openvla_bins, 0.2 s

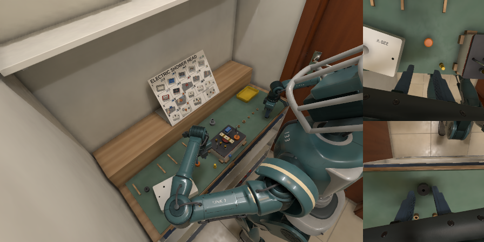R 566 -50 1154, 12 67 73, -59 65 -49, 35. L 95 189 882, 13 67 73, 84 -46 27, 40. Base. Camera 936, -13 -67 -74

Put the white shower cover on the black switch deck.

128 128 128 128 128 128 82 94 154 118 130 132 131 92 128 128 128
